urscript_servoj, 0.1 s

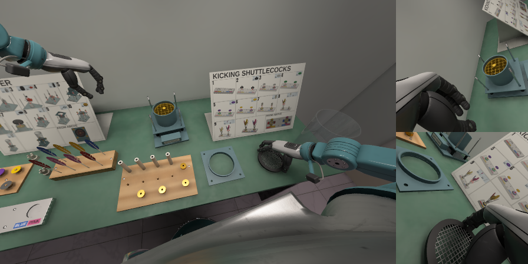R joints 100 116 -133 132 47 -23 16, 287 -399 19, 1 1 -100, 95 30 2, 96, tips 15 -14 122, 21 106 124, 4 106 125. L joints 83 29 -44 68 76 -85 -24, 634 189 253, 0 0 -100, -59 80 0, 19, tips 15 -30 125, 21 -64 126, 4 -64 125. Torso joints 266. Base. Head -19 53. Camera 155 -24 533, 57 -20 -80, -33 -95 0
servoj([1.7404, 2.0192, -2.3144, 2.2999, 0.8277, -0.3983, 0.2862]) # right
rq_move(0) # right
set_thumb([0.015, -0.014, 0.122]) # right
set_index([0.021, 0.106, 0.124]) # right
set_middle([0.004, 0.106, 0.125]) # right
servoj([1.4557, 0.5071, -0.7662, 1.1915, 1.3288, -1.4761, -0.4271]) # left
rq_move(204) # left
set_thumb([0.015, -0.030, 0.125]) # left
set_index([0.021, -0.064, 0.126]) # left
set_middle([0.004, -0.064, 0.125]) # left
set_torso([0.266])
set_base([0.000, 0.000, 0.0000])
set_head([-0.3312, 0.9214])

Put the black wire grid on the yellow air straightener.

servoj([1.7244, 2.0243, -2.2897, 2.3097, 0.8428, -0.4038, 0.2779]) # right
rq_move(13) # right
set_thumb([0.015, -0.008, 0.124]) # right
set_index([0.021, 0.103, 0.125]) # right
set_middle([0.004, 0.103, 0.126]) # right
rq_move(203) # left
set_index([0.021, -0.065, 0.126]) # left
set_base([0.000, 0.000, -0.0001])
set_head([-0.3288, 0.9211])
